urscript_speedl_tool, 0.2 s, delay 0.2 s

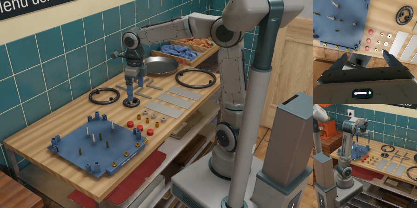R -84 629 1121, 0 100 0, 29 0 96, 110. Base. Camera 845, 0 53 85, 100 0 0

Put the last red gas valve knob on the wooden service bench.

speedl(in_tool([0.019, -0.006, -0.043, -0.01, -0.01, 0.03]), a=5)
rq_move(0)
set_base([0.000, 0.000, 0.00])
